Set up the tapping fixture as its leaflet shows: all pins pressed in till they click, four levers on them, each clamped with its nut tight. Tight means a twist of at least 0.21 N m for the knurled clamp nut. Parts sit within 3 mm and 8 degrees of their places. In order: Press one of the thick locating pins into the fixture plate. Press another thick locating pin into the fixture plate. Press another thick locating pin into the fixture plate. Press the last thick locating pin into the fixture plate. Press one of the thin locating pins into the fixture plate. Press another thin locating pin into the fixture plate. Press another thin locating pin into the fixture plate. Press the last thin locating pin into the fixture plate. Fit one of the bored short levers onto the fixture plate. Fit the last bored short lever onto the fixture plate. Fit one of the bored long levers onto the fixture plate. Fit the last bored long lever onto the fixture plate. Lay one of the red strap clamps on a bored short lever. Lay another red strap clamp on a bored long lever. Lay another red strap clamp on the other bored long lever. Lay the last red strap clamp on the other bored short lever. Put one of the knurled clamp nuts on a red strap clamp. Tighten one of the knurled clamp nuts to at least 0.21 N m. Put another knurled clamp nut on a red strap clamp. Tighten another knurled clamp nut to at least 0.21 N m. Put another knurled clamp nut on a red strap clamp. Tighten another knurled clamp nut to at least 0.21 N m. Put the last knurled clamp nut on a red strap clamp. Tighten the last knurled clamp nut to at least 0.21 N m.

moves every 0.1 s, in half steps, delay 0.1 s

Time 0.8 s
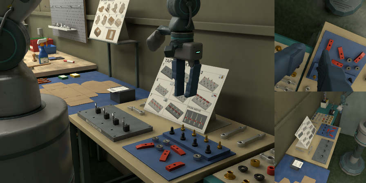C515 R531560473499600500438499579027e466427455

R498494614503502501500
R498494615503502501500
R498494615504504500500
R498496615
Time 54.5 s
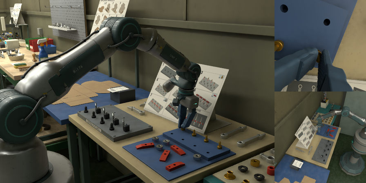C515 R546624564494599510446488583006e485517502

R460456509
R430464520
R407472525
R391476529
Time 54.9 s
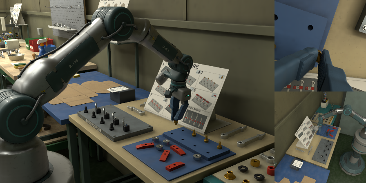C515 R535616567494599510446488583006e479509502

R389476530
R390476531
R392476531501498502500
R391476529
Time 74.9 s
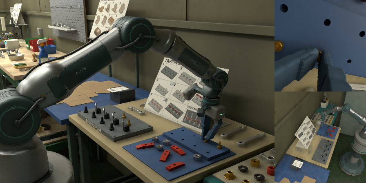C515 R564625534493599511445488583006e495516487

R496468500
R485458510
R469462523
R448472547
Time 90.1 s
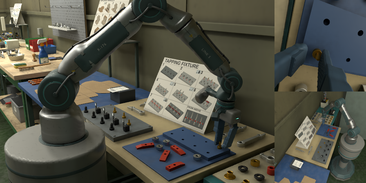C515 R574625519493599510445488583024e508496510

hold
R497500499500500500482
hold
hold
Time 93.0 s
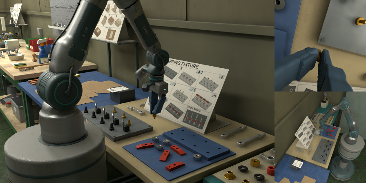C515 R514612578494599509445489583006e472474535

R414490582
R415488580
R415488580
R416490581
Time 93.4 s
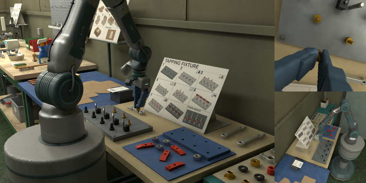C515 R496611594494599509445489583006e463472542

R417490583
R416490581
R416488581
R416488581
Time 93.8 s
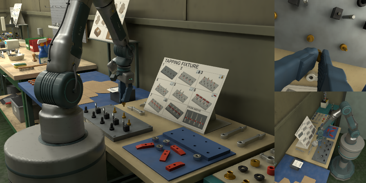C515 R478609612494599509445489583006e454473549

R416488581
R418490580504500503500
R418492578
R426500571
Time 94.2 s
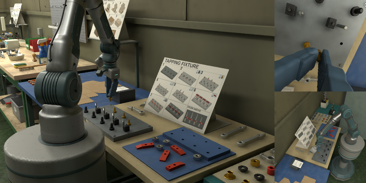C515 R461607629494599510445488583006e447475556

R437508561
R459520539
R481526519
R496518505
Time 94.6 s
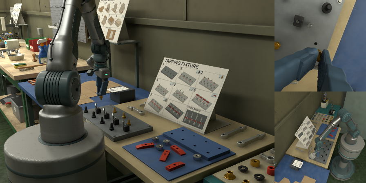C515 R449611640493599510445488583006e442480564

R500504500
hold
hold
hold
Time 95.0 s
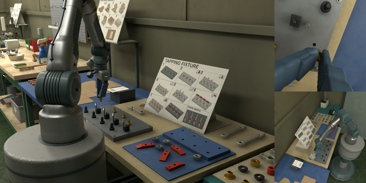C515 R449612640493599511445487583006e442481566

hold
R502498495
hold
hold
R501496497
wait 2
R500508496
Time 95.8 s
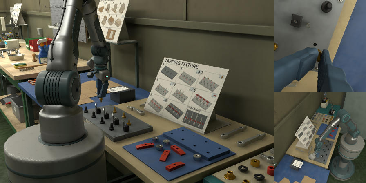C515 R450612640493599511445487583006e442481566

R500522496
R500538496503500501500
R501544497
R501536497
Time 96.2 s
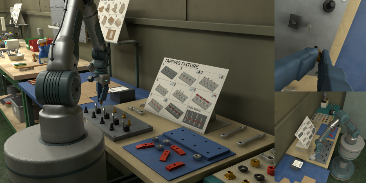C515 R450618640492599512445486583006e443483569

R501524497
R500518496
R500520496
R500520496
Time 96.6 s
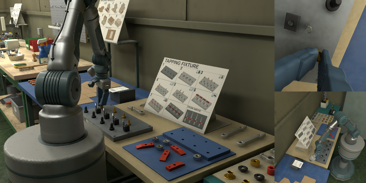C515 R450624640492599512445485582006e444486572

R500522496
R500516496
R500514496
R500504496
R500494496
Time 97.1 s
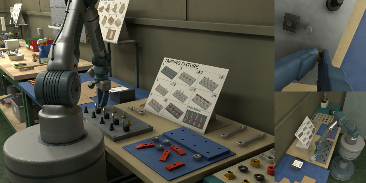C515 R450625640492599513445485582006e444487573

R500492496
hold
hold
R500496496
R501498497500500500518
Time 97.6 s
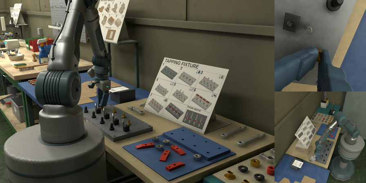C515 R450625640492599512445486582006e444486573

R501500497
hold
hold
hold
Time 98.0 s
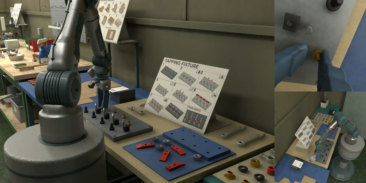C515 R450625640492599512445486582024e444486573

hold
R499484498
R500466500500500500527
R507442505
R519436511
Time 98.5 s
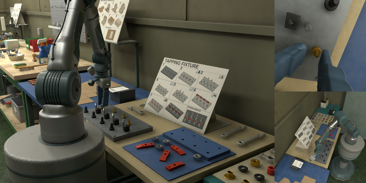C515 R450620640492599512445486583034e443485571

R544456525497500499500
R567488540
R586508555496500497500
R595512559496502497500
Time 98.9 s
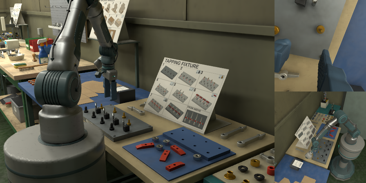C515 R461614647493599510445487583051e447485570

R597510558
R599510557498502496500
R600510559498500496500
R598512560498500496500
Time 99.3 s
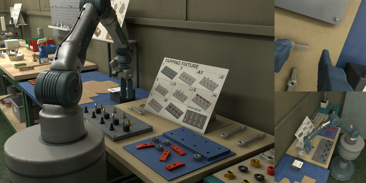C515 R481617659494600507446491584051e457496579

R598512560498502496500
R594510557498502496500
R582510550
R565510539501500497500
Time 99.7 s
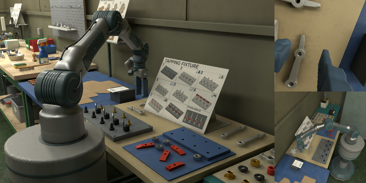C515 R502619672496600504447494584051e467514588

R542514526501500497500
R525516514
R512510505
R503502501
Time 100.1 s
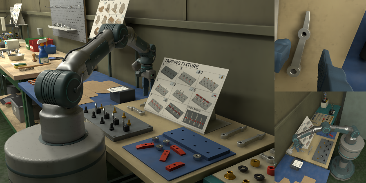C515 R510623677496600504447495584051e473528592

hold
R498498496
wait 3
R498496496
hold
hold
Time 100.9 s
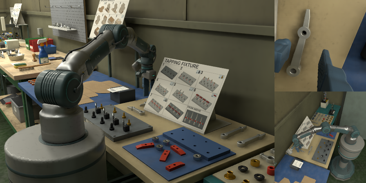C515 R510623678497600504447495584051e473529593

R499502494
R501512493
R501526493
R502536495500498500500
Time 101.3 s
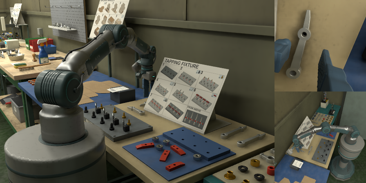C515 R510625677497600504446495584051e473529593

R499532494
R500520496
R498508496
R498506496
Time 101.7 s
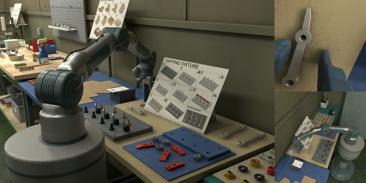C515 R510632677497600504446495584051e474532594

hold
hold
hold
R501498497500500500460
R501498497500500500460
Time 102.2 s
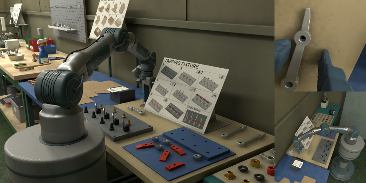C515 R510632677497600504446495584051e474532594

R501498497500500500460
R498498496500500500469
hold
hold
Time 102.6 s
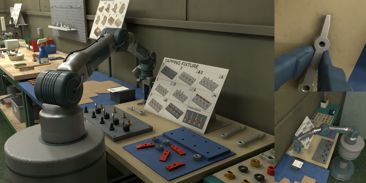C515 R510632677497600504446495584014e474533594

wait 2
R500484496
R497470495500498500500
R491456491502488499500
R480454483502472499500
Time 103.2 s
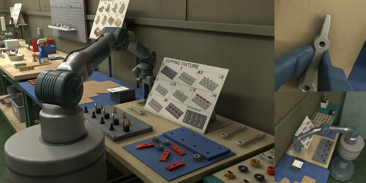C515 R510630676497600504445495584014e473531593

R464462474500450500500
R450472463498432501500
R441478459498420501500
R439478455498416501500
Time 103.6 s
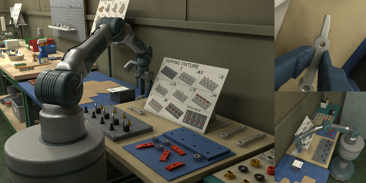C515 R503623672496600503421495561014e469520590

R436478454498414501500
R438478453499412503500
R437478456499412503500
R439478455498414501500
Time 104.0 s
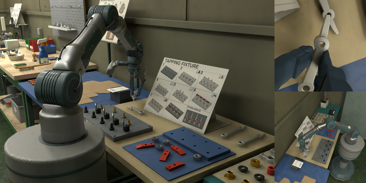C515 R490619663495600500400495502014e463507586

R439478455498414501500
R438478453498412501500
R439478455498412501500
R437480456498414501500
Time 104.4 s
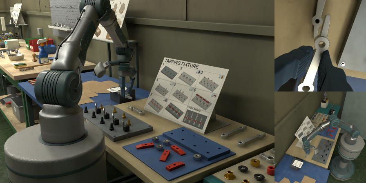C515 R477616654496600497419495442014e455497581

R437482456498414501500
R439484455498414501500
R438486453498414501500
R437490456498414501500
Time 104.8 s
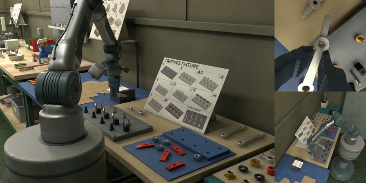C515 R464613646499600495469494405014e448490575

R440492457500414500500
R442494458500418500500
R452494464498432501500
R461498473498448501500
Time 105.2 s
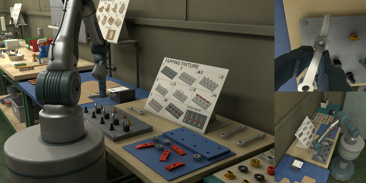C515 R451612637502600495531494405014e440483570

R475506481500466500500
R485512488500480500500
R494508492
R497502495501498502500
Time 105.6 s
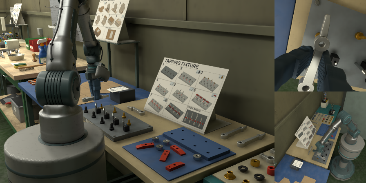C515 R445613633504600495556494417014e437482568

hold
R501494497500500500500
hold
hold
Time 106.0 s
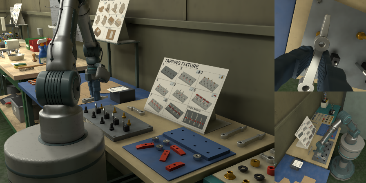C515 R445614633504600495557494418014e437482568

hold
hold
R498514496500498500500
R501528497
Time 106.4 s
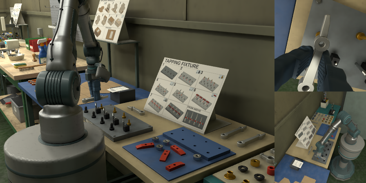C515 R445614633504600495557494418014e437482569

R501532497
R501526497
R498522496
R498522496
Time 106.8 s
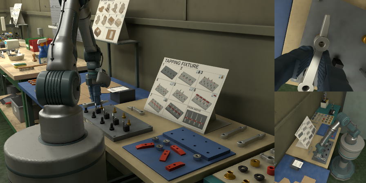C515 R445621633504600494558493419014e437485572

R499520498
R499516498
R501508497
hold
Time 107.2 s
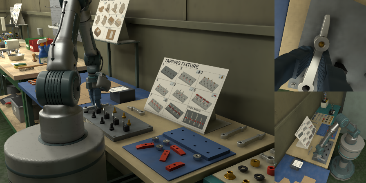C515 R445625633504600495558493419014e437487575

hold
hold
R500502496500500500510
R500502496500500500505
R499500498
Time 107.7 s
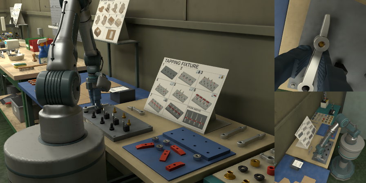C515 R445625633504600494558493419023e437488575

hold
hold
hold
R501480497
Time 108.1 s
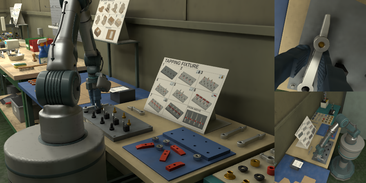C515 R445626633504600494558493419019e437488575

R502462495502500499512
R504440495502502499500
R509432495500510500500
R533448499500532500500
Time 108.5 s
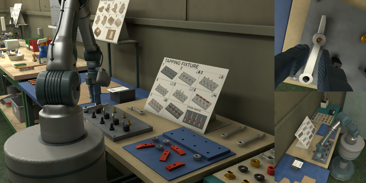C515 R446617633504600495557494418028e437484571

R559476501500556500500
R581498504501576502500
R591508503501588502500
R595514501500594500500
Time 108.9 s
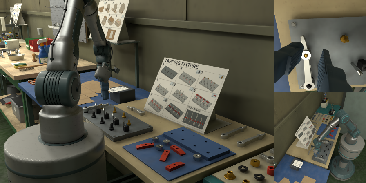C515 R459613634501600495516494401031e443483568

R596518503499594498500
R596520503501592497500
R593522502502590499500
R581520501502578499500
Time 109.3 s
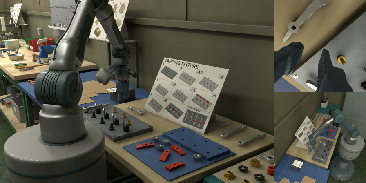C515 R479617635497600495450494414031e455488571

R565518500502564499500
R542520499501542497500
R524520499501524497500
R511512499502510499500
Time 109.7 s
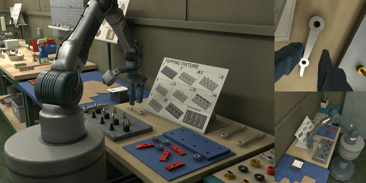C515 R492622635496600496420494441031e463493573

R504502498
hold
hold
R495504503
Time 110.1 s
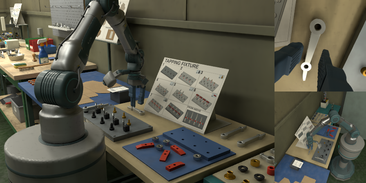C515 R493623635496600497418495443031e464494574

R491512509
R488526513500498500500
R489534514
R493532508
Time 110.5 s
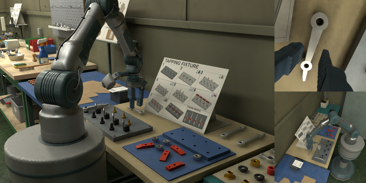C515 R491627637496600497418495442031e464496576

R496524502500500500500
R499512498
R499506498
R499500498
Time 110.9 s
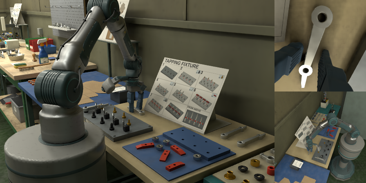C515 R490633638496600497418495442031e465500579

R499500498500500500469
hold
hold
hold
hold
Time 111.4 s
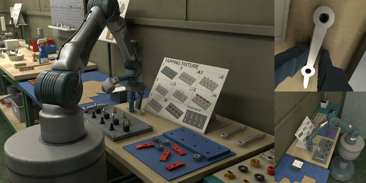C515 R490632638496600496418495442015e465500579

hold
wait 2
R499486498
R499468498
R500446496
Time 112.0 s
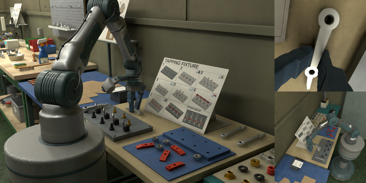C515 R490632639496600496418494442014e465500579

R500432491500504500500
R496432471500520500500
R491442448500538500500
R488458419500558500500
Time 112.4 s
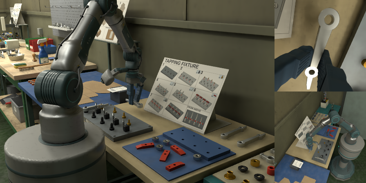C515 R490620637496600497415495447014e462492573

R486470399500574500500
R484478389498582501500
R484480389499584503500
R482486390499582503500
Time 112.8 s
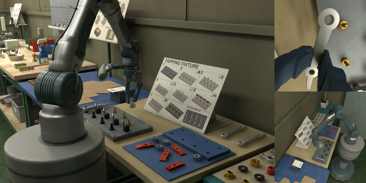C515 R487614618495600500400495495014e459480559

R484490389498582501500
R482492390498582501500
R483494396500578500500
R486496411499566498500
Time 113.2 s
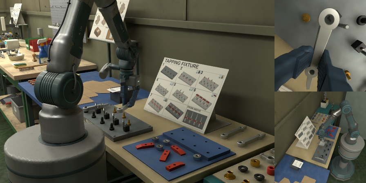C515 R484612595494600503415494553014e456471544

R489498431497552499500
R493506456498534501500
R495512473498518501500
R498510487499508498500
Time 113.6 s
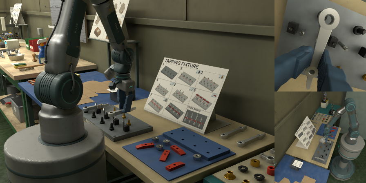C515 R481612580496600505442493581014e453468536

R499502494499502498500
hold
R499496498
hold
